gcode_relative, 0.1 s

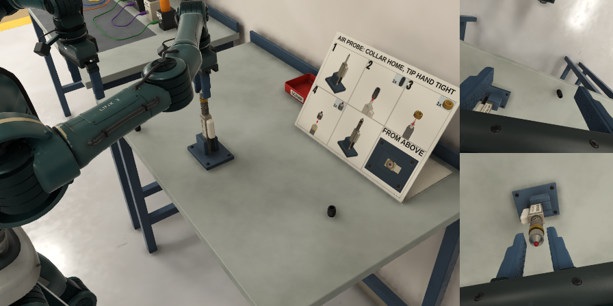R 577 -1 214, 0 0 -100, 14 99 0, 29. L 330 124 290, 0 0 -100, 0 100 0, 110. Base. Camera -33 -880 850, 48 62 -62, 75 -66 -7

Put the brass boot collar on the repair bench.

T1 G91 G1 X0.0 Y0.0 Z-0.9 A0.0 B0.0 C-4.2 S29.4
